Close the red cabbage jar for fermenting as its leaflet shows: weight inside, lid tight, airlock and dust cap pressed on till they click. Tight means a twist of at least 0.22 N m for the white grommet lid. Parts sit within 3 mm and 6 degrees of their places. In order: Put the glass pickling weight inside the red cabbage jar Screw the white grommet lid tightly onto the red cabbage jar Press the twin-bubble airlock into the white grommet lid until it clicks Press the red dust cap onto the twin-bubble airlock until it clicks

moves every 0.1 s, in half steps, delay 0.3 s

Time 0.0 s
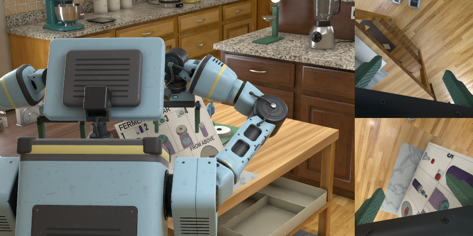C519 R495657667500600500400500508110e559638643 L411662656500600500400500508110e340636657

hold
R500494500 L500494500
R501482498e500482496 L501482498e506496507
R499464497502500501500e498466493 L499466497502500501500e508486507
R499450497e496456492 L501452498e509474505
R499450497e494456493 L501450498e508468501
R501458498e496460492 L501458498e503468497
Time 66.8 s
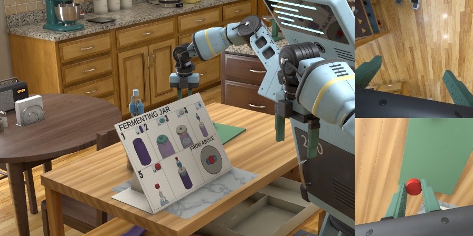C519 R500683810500600501599500486026e565603775 L566635576500600500546500411110e605616519

R452438423
R449438424
R449438424
R447440423
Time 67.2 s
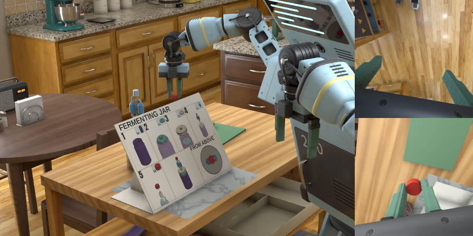C519 R490668794500600501599500486026e562596770 L566635576500600500546500411110e605616519

R447442425
R447444423
R450446422
R449452419
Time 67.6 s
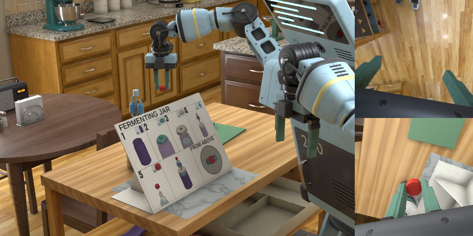C519 R479654777500600500599500486026e555591764 L566635576500600500546500411110e605616519

R449458419
R451472424
R456488435
R471504457
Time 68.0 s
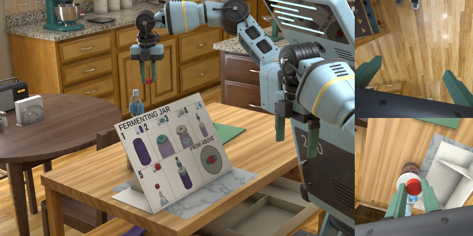C519 R468643760500600500599500486026e545586754 L567635576500600500546500411110e605616519

R487512483
R497510497
hold
hold
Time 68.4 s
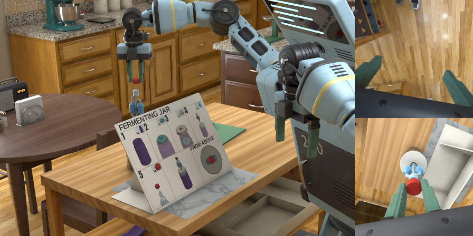C519 R459639746500600501599500486026e536585744 L566635576500600500546500411110e605616519

hold
R500508500
R502516501
R502520501
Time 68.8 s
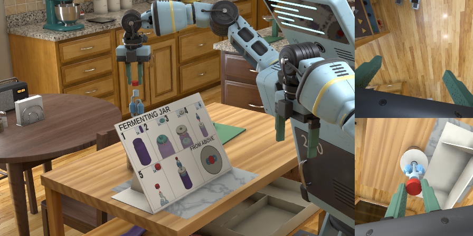C519 R459641745500600500599500486026e536586744 L567635576500600500546500411110e605616519

R501518503
R499514502
R500512500
hold
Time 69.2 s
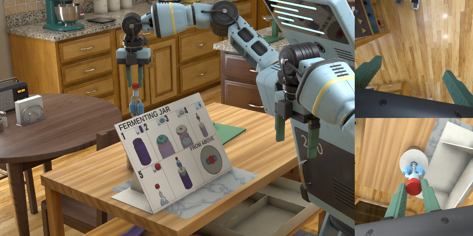C519 R459644745500600500599500486026e536586745 L566635576500600500546500411110e605616519

hold
R500500500
hold
R500502500
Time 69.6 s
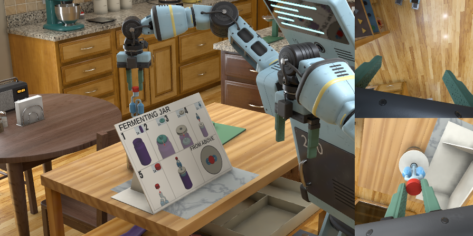C519 R459646745500600500599500486026e536587745 L566635576500600500546500411110e605616519

R500510500
R500518500
R500518500
R500518500
hold
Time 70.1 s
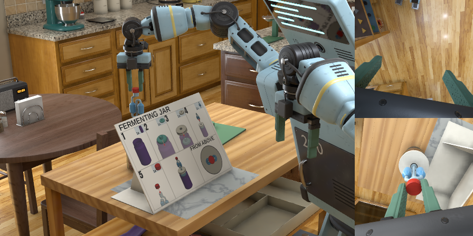C519 R459647745500600500599500486026e536587745 L567635576500600500546500411110e605616519

hold
R500512500
R500506500
hold
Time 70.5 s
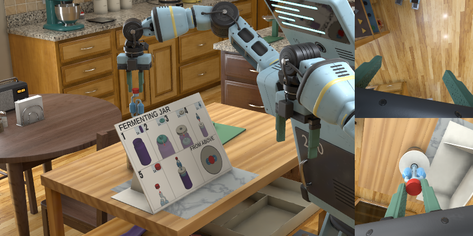C519 R459648745499600500599501486026e536587746 L567635576500600500546500411110e605616519

R501504498
hold
hold
R500510500
R500516500
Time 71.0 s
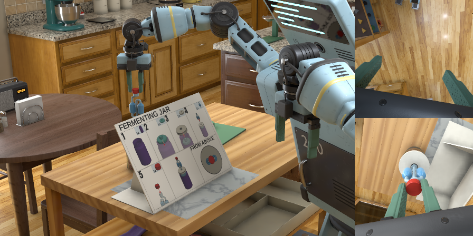C519 R459648745499600500599501486026e536587746 L567635576500600500546500411110e605616519

R500518500
R500520500
hold
hold
R500512500
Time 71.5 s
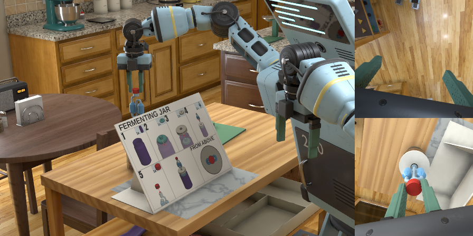C519 R459648745499600500599501486026e536587746 L567635576500600500546500411110e605616519

R500506500
hold
hold
hold
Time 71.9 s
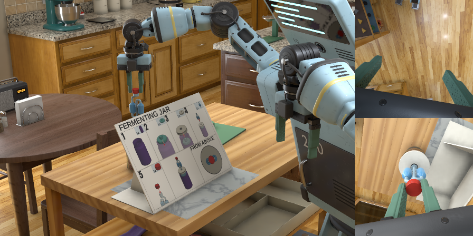C519 R459648745499600500599501486026e536587746 L567635576500600500546500411110e605616519

R500504500500500500522
hold
R500502500
hold
hold
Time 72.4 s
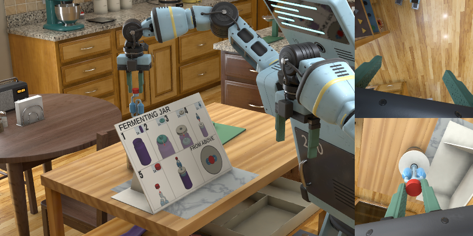C519 R459649745499600500599501486031e536587746 L567635576500600500546500411110e605616519

hold
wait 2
R498480499
R501460498
R513450494
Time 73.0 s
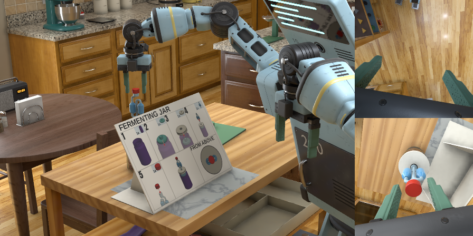C519 R459649745499600500599501486048e536587746 L567635576500600500546500411110e605616519

R529450491e527480508
R546456485e541480522
R556466480e550486531
R551478483e542490526
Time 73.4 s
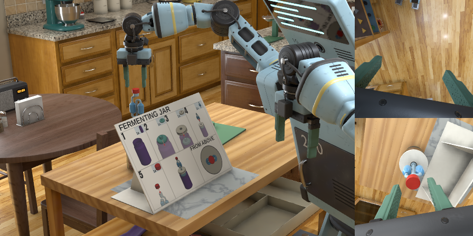C519 R460642745499600500599501486048e537585745 L566635576500600500546500411110e605616519

R537488486
R518494492
R505500498499500497500
hold
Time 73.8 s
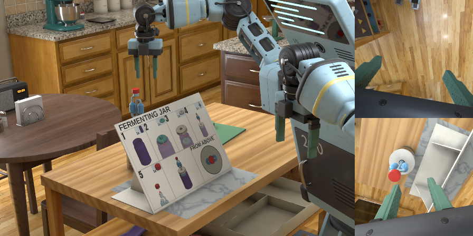C519 R470634741499600500599501486048e547581750 L567635576500600500546500411110e605616519

hold
hold
hold
hold
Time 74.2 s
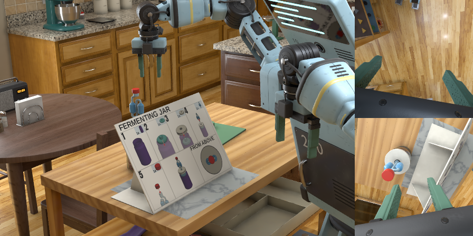C519 R473633740500600500599500486048e549581751 L566635576500600500546500411110e605616519

hold
hold
hold
hold
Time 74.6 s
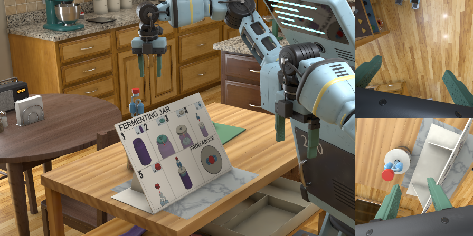C519 R473633740500600500599500486048e549581751 L567635576500600500546500411110e605616519

hold
hold
hold
hold
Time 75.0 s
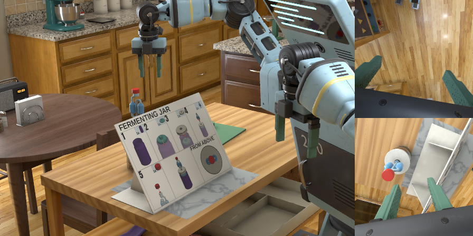C519 R473633740500600500599500486048e549581751 L566635576500600500546500411110e605616519

done
